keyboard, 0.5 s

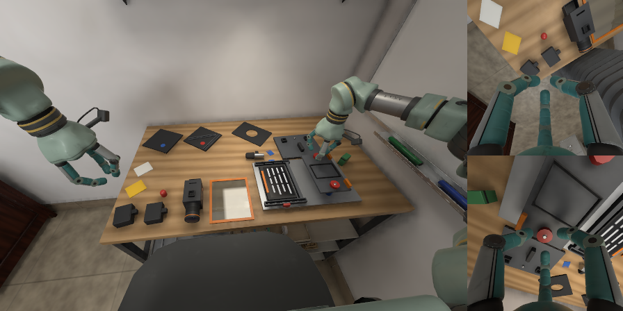R 332 467 470, 0 100 0, -99 0 -11, 46, tips 0 -31 147, 27 15 147, -27 16 147. L -320 343 266, 18 98 2, 98 -18 10, 20, tips 0 18 147, 16 -9 147, -15 -9 147. Base. Head -6 46. Camera 1340, 0 72 69, 100 0 0

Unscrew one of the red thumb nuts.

R> f3 w1 L> x1
